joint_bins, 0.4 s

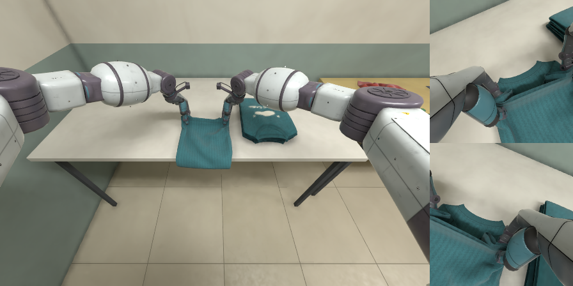R joints 101 25 -94 67 80 -60 51, 863 -54 863, -37 21 -90, 92 -1 -38, 0, tips 22 46 152, 30 67 154, 6 65 153. L joints 108 32 -108 69 93 -52 43, 860 152 867, -37 -21 -90, -93 1 38, 0, tips 22 -48 152, 30 -68 154, 6 -68 153. Torso joints 487. Base. Head 0 49. Camera 189 0 1449, 66 0 -75, 0 -100 0

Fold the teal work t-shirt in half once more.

125 120 131 109 134 127 115 0 128 128 128 128 128 128 128 128 128 123 121 131 113 133 125 118 0 128 128 128 128 128 128 128 128 128 128 128 128 128 128 128
